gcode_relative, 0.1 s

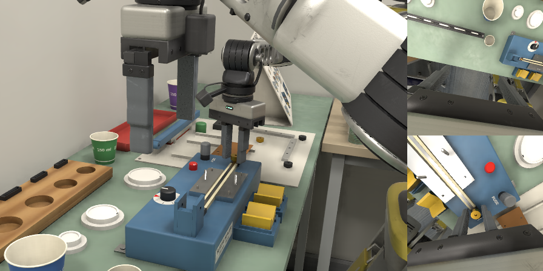R 338 -77 905, -1 0 -100, 91 -41 -1, 29. L 302 393 1112, 0 0 -100, 0 -100 0, 110. Base. Camera 122 837 1261, 28 -90 -32, -95 -31 4

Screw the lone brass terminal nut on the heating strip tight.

T1 G91 G1 X-1.3 Y0.4 Z-0.2 A-0.1 B0.0 C11.2 S28.8
